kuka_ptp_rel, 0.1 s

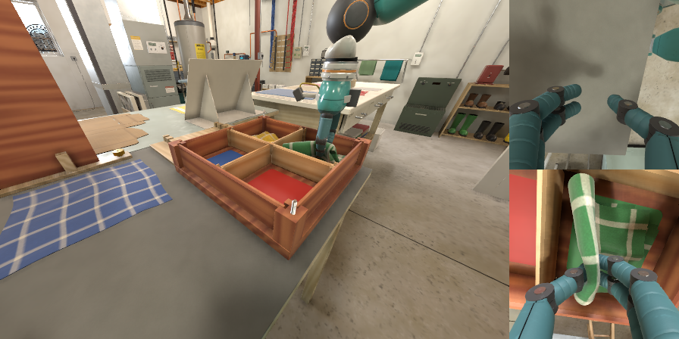R joints 68 106 -83 123 -89 60 -74, 313 -438 76, 0 -1 -100, 28 -96 0, 0, tips 0 -10 147, 12 6 147, -12 6 148. L joints 97 69 -95 139 -96 69 -89, 299 174 101, 0 0 -100, -100 -2 0, 30, tips 0 24 146, 12 -23 147, -12 -23 147. Torso joints 475. Base. Head -46 32. Camera 170 -64 250, 59 -61 -53, -72 -70 0

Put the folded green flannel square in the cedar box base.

R: PTP_REL {A1 -0.20, A2 -0.24, A3 -0.10, A4 0.04, A5 -0.35, A6 -0.24, A7 0.32}
L: GRIP(30.5)
